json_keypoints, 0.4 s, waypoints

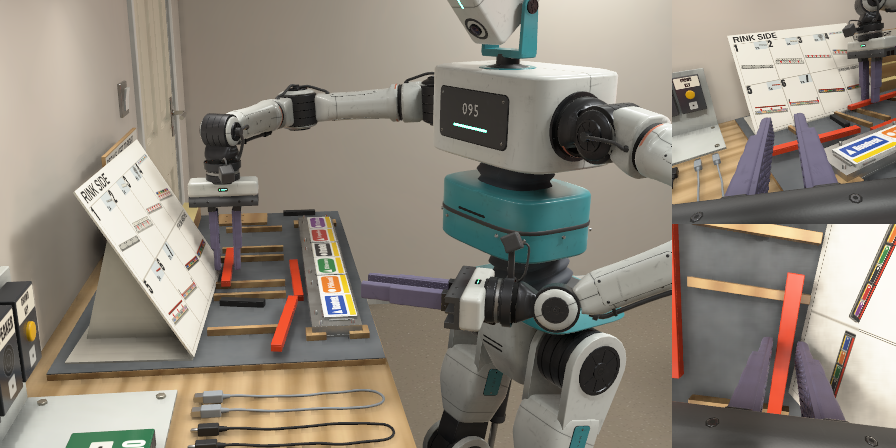R 545 -228 43, 0 0 -100, 93 -36 0, 26. L 465 213 130, 70 -72 0, -72 -70 0, 24. Base. Camera 972 1128 531, -42 -86 -28, -90 44 -1
{"right": {"points": [544.5, -227.4, 163.2, 523.1, -219.1, 43.1, 566.1, -235.9, 43.2]}, "left": {"points": [381.5, 298.9, 129.3, 449.5, 197.6, 129.8, 481.0, 228.3, 129.7]}, "base": [0.0, 0.0, 0.000]}

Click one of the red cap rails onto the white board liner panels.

{"right": {"points": [544.4, -227.4, 163.1, 535.2, -223.8, 43.1, 554.0, -231.1, 43.2]}, "left": {"points": [381.5, 298.9, 129.6, 449.5, 197.6, 129.8, 481.0, 228.3, 129.6]}}
